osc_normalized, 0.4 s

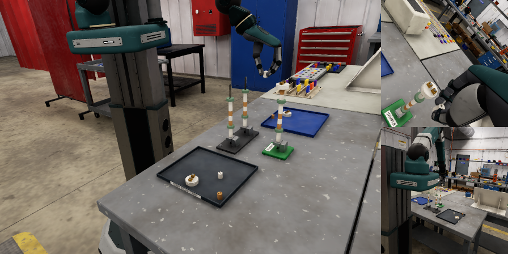R 59 600 297, 0 0 -100, 2 100 0, 6, tips 15 35 125, 22 56 125, 4 55 126. Base. Camera 852 663 473, -84 -35 -42, -35 93 -8

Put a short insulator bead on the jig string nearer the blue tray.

[-0.004, 0.000, 0.000, 0.000, 0.000, 0.000, 1.00, 0.000, 0.000, 0.000, 0.000, 0.000, 0.000, 0.000, 0.000, 0.000, 0.512, 0.056, 0.352]
